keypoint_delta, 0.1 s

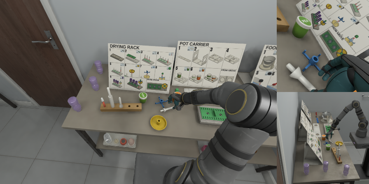R 202 637 434, -9 100 -4, -35 1 94, 31, tips 13 18 104, 18 61 106, 3 61 105. Base. Head 5 50. Camera 680, 0 77 64, 100 0 0

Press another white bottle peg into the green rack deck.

R502517499496501504498500495t500500500i500500499m500500500 B500500500 E500500
